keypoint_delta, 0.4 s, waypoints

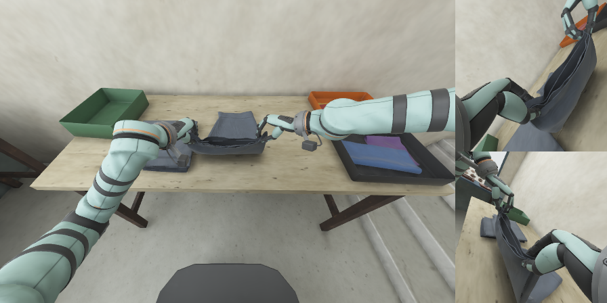R 103 341 335, -41 91 5, -65 -33 69, 0, tips 12 32 104, 16 45 105, 4 45 105. L -106 341 334, 13 94 32, -32 35 -88, 0, tips 13 -32 104, 16 -45 105, 3 -45 105. Base. Head 0 40. Camera 1316, 0 77 64, 100 0 0

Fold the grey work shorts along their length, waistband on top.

R500501502496498503502501496t502516494i501488495m500495498 L499501502501499503498502496t502483493i500512495m500505497 B473495501
